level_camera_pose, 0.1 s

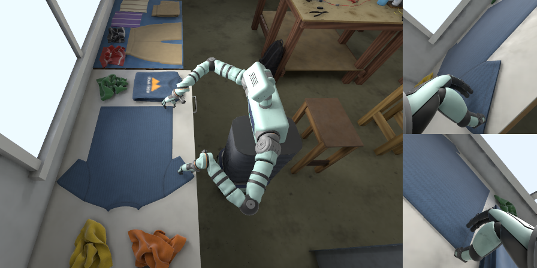R -153 1109 909, 0 100 0, -100 0 -7, 46, tips 12 10 104, 18 68 106, 3 69 105. L -14 1108 434, 0 100 0, 100 0 7, 46, tips 12 -10 104, 18 -68 106, 4 -69 105. Base. Camera 1932, 5 85 53, 100 -6 0
R462777477500600500400500493046t500500500i500500500m500500500 L497777358500600500600500507046t500500500i500500500m500500500 B500500500

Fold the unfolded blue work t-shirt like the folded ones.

R462778477500600500400500493046 L497778359500600500600500507046
